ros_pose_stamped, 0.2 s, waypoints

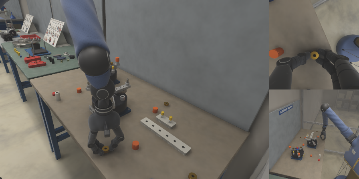R 271 -730 22, 1 0 -100, -53 85 0, 17, tips 0 -22 176, 15 19 178, -15 16 178. Base. Camera -134 -969 540, 83 27 -48, 34 -94 5
pose: {position: {x: 0.2706, y: -0.7300, z: 0.0223}, orientation: {x: -0.276, y: 0.961, z: -0.001, w: 0.003}}
gripper: {position: 0.0167}
thumb: {thumb_x: 0.0000, thumb_y: -0.0221, thumb_z: 0.1762}
index: {index_x: 0.0152, index_y: 0.0186, index_z: 0.1781}
middle: {middle_x: -0.0152, middle_y: 0.0157, middle_z: 0.1780}
base: {forward: 0.0000, left: 0.0000, turn_left: 0.000}

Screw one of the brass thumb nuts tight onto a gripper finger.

pose: {position: {x: 0.2707, y: -0.7306, z: 0.0227}, orientation: {x: -0.276, y: 0.961, z: -0.001, w: 0.003}}
gripper: {position: 0.0017}
thumb: {thumb_x: 0.0000, thumb_y: -0.0110, thumb_z: 0.1719}
index: {index_x: 0.0152, index_y: 0.0089, index_z: 0.1744}
middle: {middle_x: -0.0152, middle_y: 0.0081, middle_z: 0.1748}
base: {forward: 0.0000, left: 0.0001, turn_left: 0.000}
